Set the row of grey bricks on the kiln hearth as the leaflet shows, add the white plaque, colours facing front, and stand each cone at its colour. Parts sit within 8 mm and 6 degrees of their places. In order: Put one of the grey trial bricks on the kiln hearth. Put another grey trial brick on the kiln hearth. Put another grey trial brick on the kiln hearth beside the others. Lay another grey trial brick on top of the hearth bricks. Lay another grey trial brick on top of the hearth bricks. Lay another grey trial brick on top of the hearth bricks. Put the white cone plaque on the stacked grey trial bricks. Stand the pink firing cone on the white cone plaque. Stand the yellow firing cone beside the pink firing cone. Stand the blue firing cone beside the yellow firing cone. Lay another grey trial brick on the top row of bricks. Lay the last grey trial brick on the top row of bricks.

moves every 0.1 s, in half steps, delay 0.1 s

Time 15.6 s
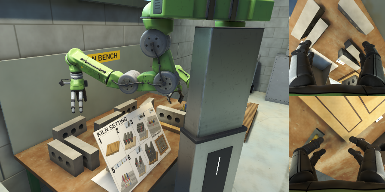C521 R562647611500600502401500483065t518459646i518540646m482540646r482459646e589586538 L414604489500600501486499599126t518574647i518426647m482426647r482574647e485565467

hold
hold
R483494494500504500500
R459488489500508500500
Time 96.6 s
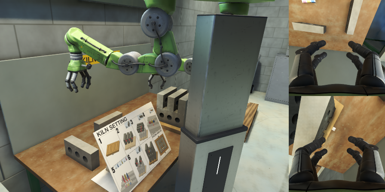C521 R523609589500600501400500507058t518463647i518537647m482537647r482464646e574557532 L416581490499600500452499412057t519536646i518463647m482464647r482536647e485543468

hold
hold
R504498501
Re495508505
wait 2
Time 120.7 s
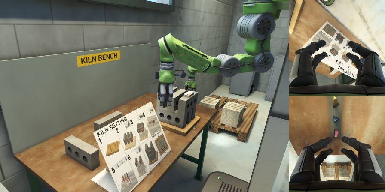C521 R597647636501600501418500558024t518480647i518520647m482520646r482480647e655565587 L525584460499600499504499400057t519536646i518463647m482464647r482536647e597545477

R503520497500502500500
R503542494
R501554496
R500550497
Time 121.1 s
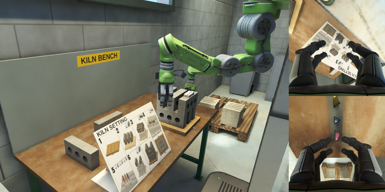C521 R597654635501600501419501558025t518480647i518520647m482520646r482480647e653566588 L525584460499600499504499400057t519536646i518463647m482464647r482536647e597545477

R503540497
R503526497
R503514500
R503508500
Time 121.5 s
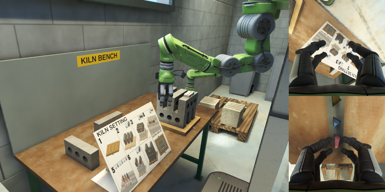C521 R597661635501600501419501558025t518480647i518520647m482520646r482480647e652567589 L525584460499600499504499400057t519536646i518463647m482464647r482536647e597545477

hold
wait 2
Rt500507500i500493500
hold
hold
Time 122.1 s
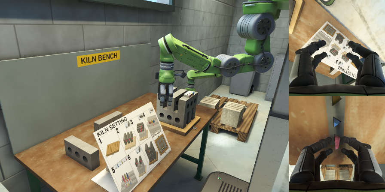C521 R597662635501600501419500558022t518481647i518519647m482520646r482480647e652567589 L525584460499600499504499400057t519536646i518463647m482464647r482536647e597545477

hold
Ri500498500
Rt501502500i500497500
Ri500496499
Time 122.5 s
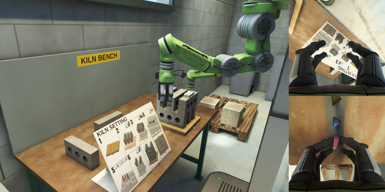C521 R597661635501600501419500558012t518486647i518514647m482520646r482480647e652567589 L525584460499600499504499400057t519536646i518463647m482464647r482536647e597545477

Rt502503499i500495498
Rt501503499i500495498
Rt500504498
Rt499504498i500495497
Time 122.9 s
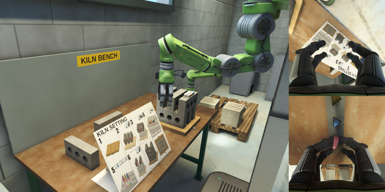C521 R597661635501600501419500558010t520487647i518513647m482520646r482480647e652567589 L525584460499600499504499400057t519536646i518463647m482464647r482536647e597545477

Rt498504498
Rt498503498
R501496499
R501490501
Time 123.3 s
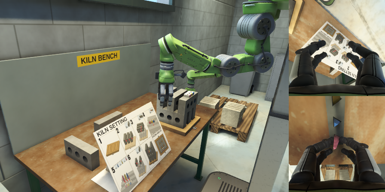C521 R597662635501600501419500558010t518487646i518513646m482520646r482480647e652567589 L525584460499600499504499400057t519536646i518463647m482464647r482536647e597545477

R501482501
R500472500
R500462500
R501456501
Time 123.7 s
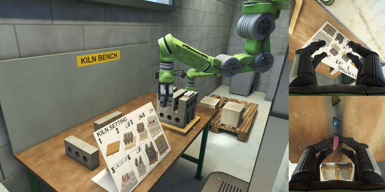C521 R597657635501600501419500558010t517487646i518513646m482520646r482480647e653566588 L525584460499600499504499400057t519536646i518463647m482464647r482536647e597545477

R503460500
R504470501
R503482500
R501490501
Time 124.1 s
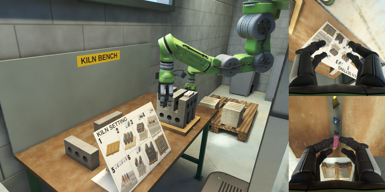C521 R597650636501600501419500558010t517487646i518513646m482520646r482480647e654565587 L525584460499600499504499400057t519536646i518463647m482464647r482536647e597545477

hold
hold
R501498499
hold
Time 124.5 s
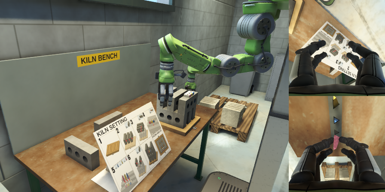C521 R597649636501600501419500558010t517487646i518513646m482520646r482480647e654565587 L525584460499600499504499400057t519536646i518463647m482464647r482536647e597545477

hold
hold
R501476496
R501452487
R496432469
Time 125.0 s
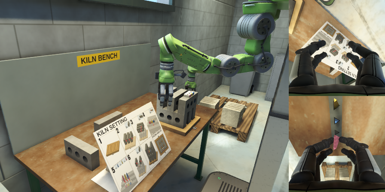C521 R597644634501600501419500558010t517487646i518513646m482520646r482480647e656564585 L525584460499600499504499400057t519536646i518463647m482464647r482536647e597545477

R494424453497500500500
R491418442
R488420440497500497500
R485424437
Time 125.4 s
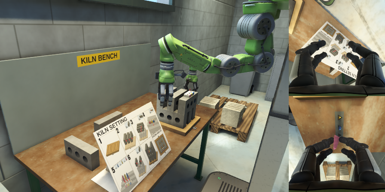C521 R595627623501600501419500558010t517487646i518513646m482520646r482480647e659559579 L525584460499600499504499400057t519536646i518463647m482464647r482536647e597545477

R484426433496502499500
R486430430
R488436425496502499500
R486442421
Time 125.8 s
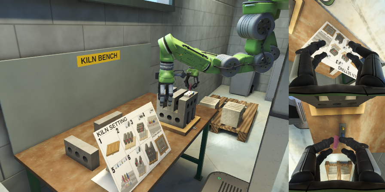C521 R591613608501600500419501559010t517487646i518513646m482520646r482480647e661553574 L525584460499600499504499400057t519536646i518463647m482464647r482536647e597545477

R485446420497502497500
R480450416496502499500
R477456413496502499500
R476462412
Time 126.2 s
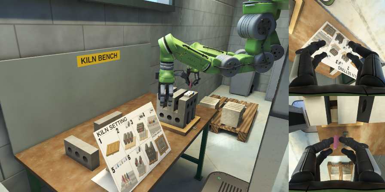C521 R587602591502600499420502560010t517487646i518513646m482520646r482480647e661547570 L525584460499600499504499400057t519536646i518463647m482464647r482536647e597545477

R474468410496502499500
R472472410
R470474409
R470478409496500499500
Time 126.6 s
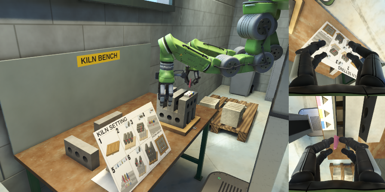C521 R581596574502600498421503561010t517487646i518513646m482520646r482480647e658544567 L525584460499600499504499400057t519536646i518463647m482464647r482536647e597545477

R470480409
R475480422
R481486441
R489510468
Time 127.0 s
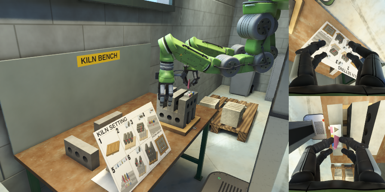C521 R574592554503600496421505561010t517487646i518513646m482520646r482480647e650540562 L525584460499600499504499400057t519536646i518463647m482464647r482536647e597545477

R498534490
R503538500
R503528503
R501516501
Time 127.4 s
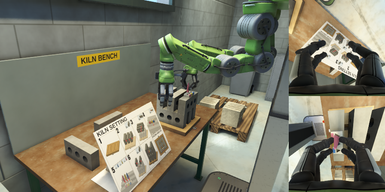C521 R574599553503600496421505561010t517487646i518513646m482520646r482480647e650543561 L525584460499600499504499400057t519536646i518463647m482464647r482536647e597545477

R500506500
hold
R503500500
hold
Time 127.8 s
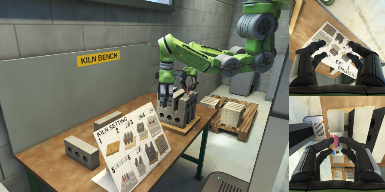C521 R573600553503600496421505561010t517487646i518513646m482520646r482480647e649544561 L525584460499600499504499400057t519536646i518463647m482464647r482536647e597545477

hold
R506502503
R506504503501500501500
R506508503e501516499 Le499498499
R506510500e500520500 Le500496500
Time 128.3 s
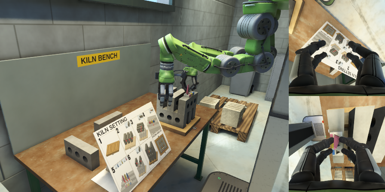C521 R574601553502600496421504561010t517487646i518513646m482520646r482480647e650545561 L525584460499600499504499400057t519536646i518463647m482464647r482536647e597545477

R504510501
R504508501503498500500
R504508501
R503504500500500500500
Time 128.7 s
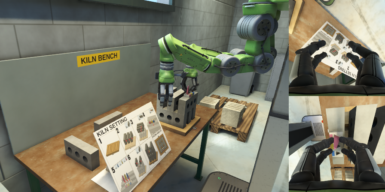C521 R574603554503600497421504561010t517487646i518513646m482520646r482480647e650547561 L525584460499600499504499400057t519536646i518463647m482464647r482536647e597544477

hold
hold
Rt501500501i500500501
Rt501500500
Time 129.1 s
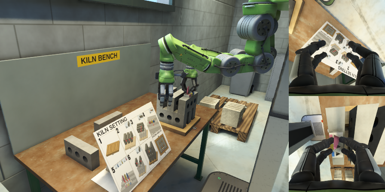C521 R574604553503600497421504561010t517487646i518513646m482520646r482480647e650547561 L525584460499600499504499400057t519536646i518463647m482464647r482536647e597544477

Rt500500499i500500499
Rt499499499i500500499m500502500r500498500
Rt499498500i500502499m500503500r500497500
Rt500497500i500503500m500503500r500497500
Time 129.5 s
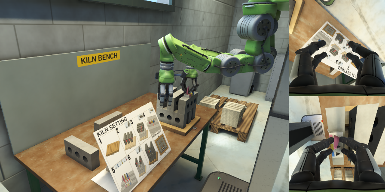C521 R574604553503600497421504561013t517486646i518514646m482521646r482479647e650547561 L525584460499600499504499400057t519536646i518463647m482464647r482536647e597544477

Rt500497500i500504500m500501500r500499500
Rt501496500i500504500m500499500r500502500
Rt501497501i500503501m500498500
Ri500502501
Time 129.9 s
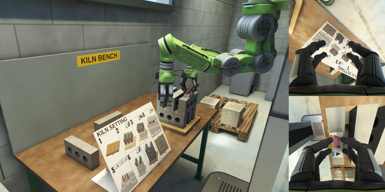C521 R574604553503600497421504561020t517482646i518518646m482522646r482477647e650547561 L525584460499600499504499400057t519536646i518463647m482464647r482536647e597544477

R503496500
R503478500t500499500i500501500
R506458500
R507442501
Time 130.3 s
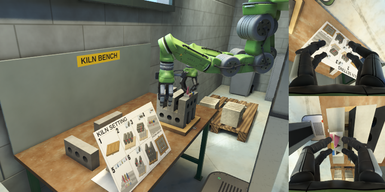C521 R574601553503600497421504561024t518480647i518520647m482521646r482479647e650546561 L525584460499600499504499400057t519536646i518463647m482464647r482536647e597544477

R510440504
R523464513
R541496527
R551522551501500501500
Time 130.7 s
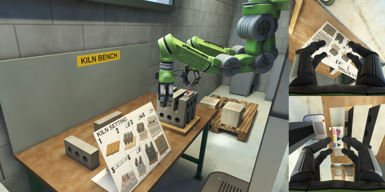C521 R578592556502600497420504561025t518479647i518520647m482521646r482479647e654543562 L525584460499600500504500400057t519536646i518463647m482464647r482536647e597544477

R553534572
R548536586
R536532594501500499500
R523536595503498500500
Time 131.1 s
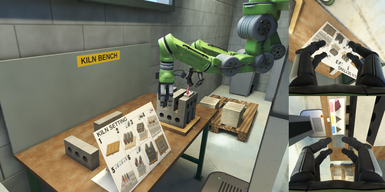C521 R588599573501600497420503561025t518479647i518520647m482521646r482479647e664549566 L525584460499600500504500400057t519536646i518463647m482464647r482536647e597544477

R515542596
R507552592503498500500
R504558586504496501500
R500568579
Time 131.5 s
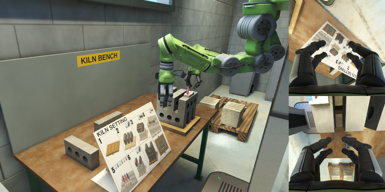C521 R589608591502600498420503559025t518479647i518521647m482521646r482479647e663553569 L525584460499600500504500400057t519536646i518463647m482464647r482536647e597544477

R495574575504498501500
R492580570
R491582565
R488584560503500503500
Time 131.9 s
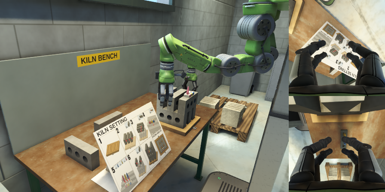C521 R588627608502600499419502558025t518479647i518521647m482521646r482479647e657561575 L525584460499600499504499400057t519536646i518463647m482464647r482536647e597544477

R486582553
R490572540
R495558528
R499540516
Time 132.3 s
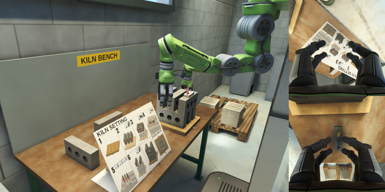C521 R586642617502600500419502558025t518479647i518521647m482521646r482479647e653564580 L525584460499600499504499400057t519536646i518463647m482464647r482536647e597544477

R499524507503500503500
R499514501
R500508500
hold
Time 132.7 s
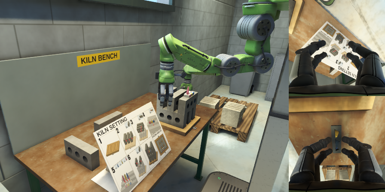C521 R585647618501600501419500558025t518479647i518521647m482521646r482479647e651566581 L525584460499600499504499400057t519536646i518463647m482464647r482536647e597544477

hold
hold
R503520500e493492504
R501542501
R501552501
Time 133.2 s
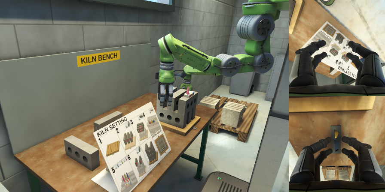C521 R585650618501600501419500558025t518479647i518521647m482521646r482479647e650565582 L525584460499600500504500400057t519536646i518463647m482464647r482536647e597544477

R503552500
R503540500
R501526499
R503514500
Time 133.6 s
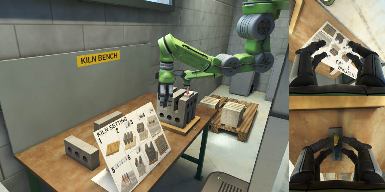C521 R585659619501600501419501558025t518479647i518521647m482521646r482479647e647566583 L525584460499600499504499400057t519536646i518463647m482464647r482536647e597544477

R503504500
hold
R501500499
hold
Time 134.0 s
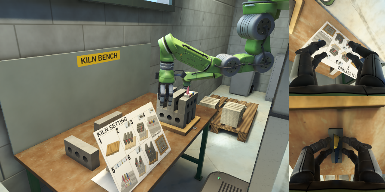C521 R585661618501600501419500558025t518479647i518521647m482521646r482479647e647567583 L525584460499600499504499400057t519536646i518463647m482464647r482536647e597544477

hold
Rt500508500i500492500
hold
Ri500494500
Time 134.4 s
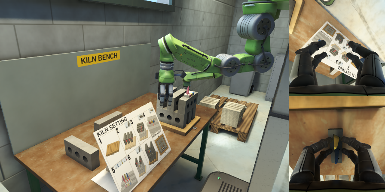C521 R585661618501600501419500558014t518485647i518515647m482521646r482479647e647567583 L525584460499600499504499400057t519536646i518463647m482464647r482536647e597544477

hold
Rt501501500i500498500
Ri500497499
Rt501502499i500496499
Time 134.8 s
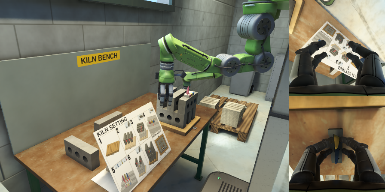C521 R585661618501600501419500558011t519486647i518514647m482521646r482479647e647567583 L525584460499600499504499400057t519536646i518463647m482464647r482536647e597544477

Ri500495499
Rt500503499
Rt499503499i500495499
hold
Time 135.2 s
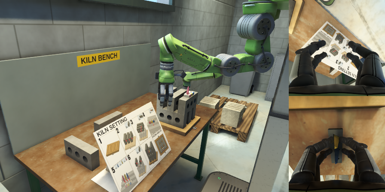C521 R585661618501600501419500558010t519487647i518513647m482521646r482479647e647567583 L525584460499600499504499400057t519536646i518463647m482464647r482536647e597544477

hold
R503496500
R503490500
R503482500
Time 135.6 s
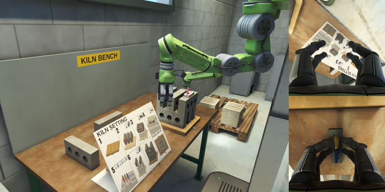C521 R585661618501600501419500558010t518487647i518513647m482521646r482479647e647567583 L525584460499600499504499400057t519536646i518463647m482464647r482536647e597544477

R503476500
R504464498
R503454500
R503458500
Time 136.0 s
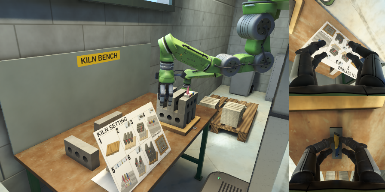C521 R585655618501600501419500558010t518487647i518513647m482521646r482479647e649566582 L525584460499600499504499400057t519536646i518463647m482464647r482536647e597544477

R503472500
R500482500
R500488500
hold
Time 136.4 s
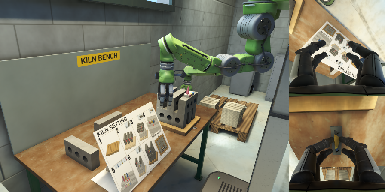C521 R585649618501600501419500558010t518487647i518513647m482521646r482479647e650564581 L525584460499600499504499400057t519536646i518463647m482464647r482536647e597544477

hold
hold
R503476497
R504448493
R505422483
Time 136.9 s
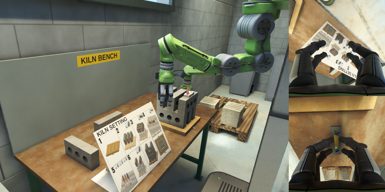C521 R585645618501600501419500558010t518487647i518513647m482521646r482479647e652563580 L525584460499600499504499400057t519536646i518463647m482464647r482536647e597544477

R508410474
R507406463499500501500e522480479
R507408454e523484478
R507410446500498500500
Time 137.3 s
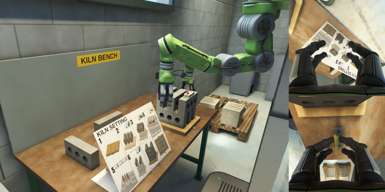C521 R586627611499600501419498558010t518487647i518513647m482521646r482479647e657559575 L525584460499600499504499400057t519536646i518463647m482464647r482536647e597544477

R505414442500496500500
R503420435
R502424428497498500500
R497432424497498500500e506478481
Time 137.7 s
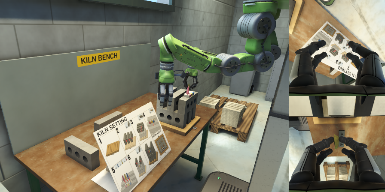C521 R587611600498600502418497557010t518487647i518513647m482521646r482479647e661555572 L525584460499600499503499400057t519536646i518463647m482464647r482536647e597544477

R496440419e502488483
R491452413499500501500e498492482
R488464407e492494482
R484470403e484496482
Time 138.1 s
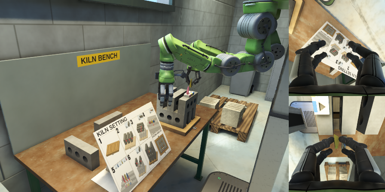C521 R585598583497600502417496556010t518487647i518513647m482521646r482479647e662552567 L525584460499600499504499400057t519536646i518463647m482464647r482536647e597544477

R477472405e475490482
R473474423499500501500
R473480444
R485506469
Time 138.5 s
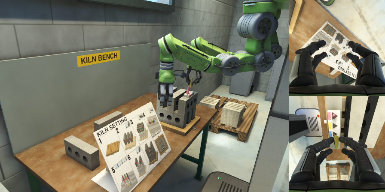C521 R579592563496600502417496556010t518487647i518513647m482521646r482479647e657549563 L525584460499600499504499400057t519536646i518463647m482464647r482536647e597544477

R497532489
R504538498
R504530501
R504518501
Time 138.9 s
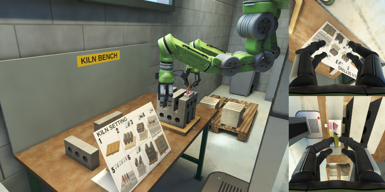C521 R578597560497600502417496556010t518487647i518513647m482521646r482479647e656551563 L525584460499600499504499400057t519536646i518463647m482464647r482536647e597544477

R503508500
hold
R501500499
R503500500
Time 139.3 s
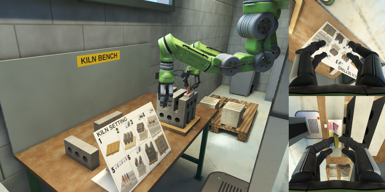C521 R578599560496600502417496556010t518487647i518513647m482521646r482479647e657553563 L525584460499600499504499400057t519536646i518463647m482464647r482536647e597544477

hold
hold
hold
R503502500500496500500
R503508500500494500500
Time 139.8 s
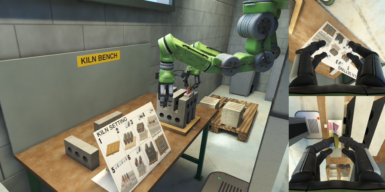C521 R578600560496600502417496556010t518487647i518513647m482521646r482479647e657553563 L525584460499600499504499400057t519536646i518463647m482464647r482536647e597544477

R503510500
R504512501
R504512501499500501500
R503510500
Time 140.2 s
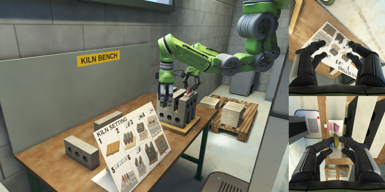C521 R578602560496600502416496554010t518487647i518513647m482521646r482479647e657554563 L525584460499600499504499400057t519536646i518463647m482464647r482536647e597544477

R503506500
R503506500
hold
R503500500
